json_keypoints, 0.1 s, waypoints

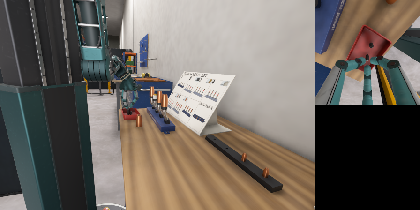R -4 344 62, 0 0 -100, -76 -65 0, 14, tips 0 -14 152, 14 8 152, -13 8 152. Base. Camera 415 -341 283, -32 91 -26, 94 34 4
{"arm": {"points": [-3.8, 344.2, 181.8, 8.8, 355.4, 61.8, -17.4, 333.2, 61.9], "thumb": [0.0, -14.4, 152.0], "index": [14.4, 8.3, 151.9], "middle": [-13.3, 7.7, 152.5]}, "base": [0.0, 0.0, 0.000]}

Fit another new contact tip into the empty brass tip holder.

{"arm": {"points": [25.1, 304.6, 217.5, 41.6, 316.8, 97.5, 7.8, 292.9, 97.6], "thumb": [0.0, -18.3, 152.6], "index": [16.4, 9.3, 151.9], "middle": [-16.9, 9.9, 153.1]}, "base": [0.5, 0.0, 0.000]}
